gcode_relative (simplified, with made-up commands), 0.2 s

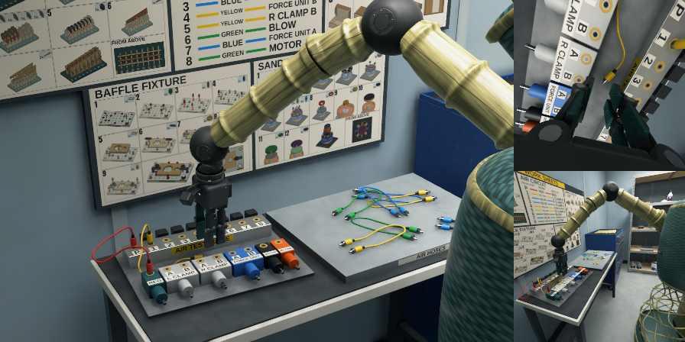R 856 59 87, 7 -1 -100, 99 -14 7, 29. Base. Camera -415 922 931, 72 -57 -41, -63 -78 -2

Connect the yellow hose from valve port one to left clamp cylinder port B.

G91 G1 X3.6 Y9.4 Z-1.4 A0.2 B2.2 C-1.6 S30.3
